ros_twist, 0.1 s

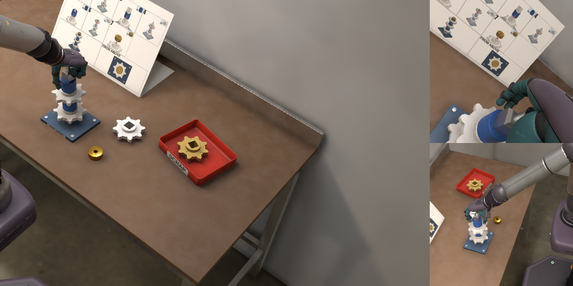R 508 142 178, 1 0 -100, 100 -6 1, 59, tips 15 10 124, 24 84 126, 6 84 125, -10 40 65, -21 39 59. Camera -409 -765 1320, 63 28 -73, 54 -83 15

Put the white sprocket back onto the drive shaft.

twist: {linear: {x: 0.001, y: 0.001, z: 0.050}, angular: {x: 0.00, y: 0.00, z: 0.00}}
gripper: {position: 0.059}
thumb: {thumb_x: 0.000, thumb_y: 0.000, thumb_z: 0.000}
index: {index_x: 0.000, index_y: 0.000, index_z: 0.000}
middle: {middle_x: 0.000, middle_y: 0.000, middle_z: 0.000}
ring: {ring_x: 0.000, ring_y: 0.000, ring_z: 0.000}
little: {little_x: 0.000, little_y: 0.000, little_z: 0.000}
